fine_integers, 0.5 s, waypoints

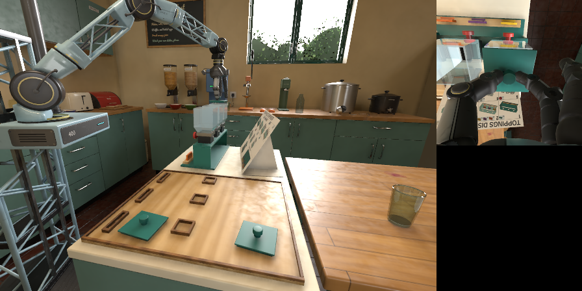R 736 464 345, 1 1 -100, 31 95 1, 18, tips 0 -22 175, 30 95 176, 0 19 178, -30 95 176. Base. Camera 651 -780 394, 7 96 -28, 100 -7 1
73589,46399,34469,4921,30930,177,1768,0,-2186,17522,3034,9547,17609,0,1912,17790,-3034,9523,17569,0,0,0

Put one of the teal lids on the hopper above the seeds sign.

73575,46200,34469,4982,30940,164,325,0,300,16388,3034,9562,17531,0,-1986,15703,-3034,9564,17547,30,-5,4
